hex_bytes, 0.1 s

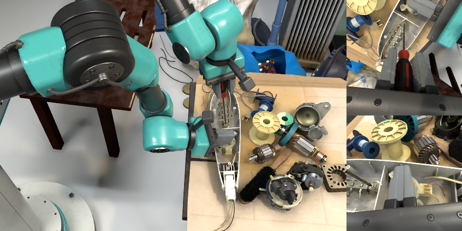R 146 748 541, 96 24 15, 16 -2 -99, 0. L 124 621 600, 16 99 -1, -94 15 -30, 23. Camera 807, 0 77 64, 100 0 0

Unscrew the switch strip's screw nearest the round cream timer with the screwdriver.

800800800800800800FFF8008008007FD7FE7AEE1D
